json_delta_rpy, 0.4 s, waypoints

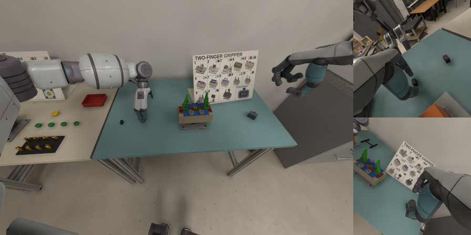R 614 -298 299, 0 0 -100, 90 43 0, 13, tips 24 34 133, 26 82 135, 9 54 93. L 600 284 29, -6 -1 -100, 97 24 -6, 22, tips 22 -28 153, 22 -87 155, 9 -54 92. Base. Head 11 51. Camera 202 14 562, 62 12 -77, 18 -98 0

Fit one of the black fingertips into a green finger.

{"right": {"position": {"x": -0.4, "y": 0.0, "z": 0.3}, "grip": 0.12, "thumb": {"thumb_x": 0.1, "thumb_y": 0.0, "thumb_z": 0.0}, "index": {"index_x": -0.5, "index_y": 0.6, "index_z": 0.4}, "middle": {"middle_x": 0.0, "middle_y": 0.0, "middle_z": 0.1}}, "left": {"position": {"x": -0.9, "y": -0.2, "z": -7.0}, "rotation": {"roll": 0.0, "pitch": -0.2, "yaw": 0.0}, "grip": 0.15, "thumb": {"thumb_x": -0.5, "thumb_y": -3.1, "thumb_z": 0.0}, "index": {"index_x": 0.5, "index_y": 3.5, "index_z": 0.0}, "middle": {"middle_x": -0.1, "middle_y": -0.3, "middle_z": -0.7}}, "base": {"forward": -0.1, "left": 0.0, "turn_left": 0.0}}
